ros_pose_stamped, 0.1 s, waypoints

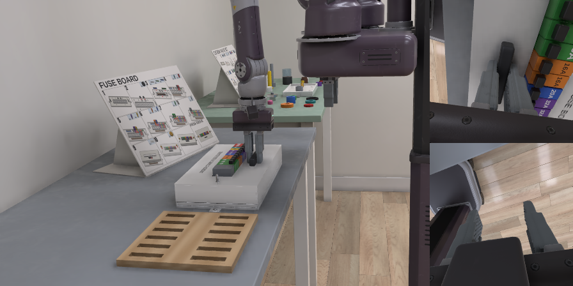R 186 -425 131, 0 0 -100, 0 -100 0, 58. L 275 67 70, 0 0 -100, 99 15 0, 14. Base. Camera -186 1347 427, 40 -89 -22, -92 -39 -6
right_pose: {position: {x: 0.1858, y: -0.4255, z: 0.1313}, orientation: {x: -1.000, y: 0.002, z: 0.000, w: 0.002}}
right_gripper: {position: 0.0576}
left_pose: {position: {x: 0.2752, y: 0.0673, z: 0.0701}, orientation: {x: 0.652, y: 0.758, z: 0.002, w: 0.001}}
left_gripper: {position: 0.0138}
base: {forward: 0.0000, left: 0.0000, turn_left: 0.000}

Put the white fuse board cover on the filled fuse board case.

right_pose: {position: {x: 0.1856, y: -0.4254, z: 0.1315}, orientation: {x: -1.000, y: 0.006, z: 0.001, w: 0.000}}
right_gripper: {position: 0.0568}
left_pose: {position: {x: 0.2747, y: 0.0671, z: 0.0712}, orientation: {x: 0.653, y: 0.758, z: 0.002, w: 0.002}}
left_gripper: {position: 0.0000}
base: {forward: -0.0001, left: 0.0005, turn_left: -0.001}
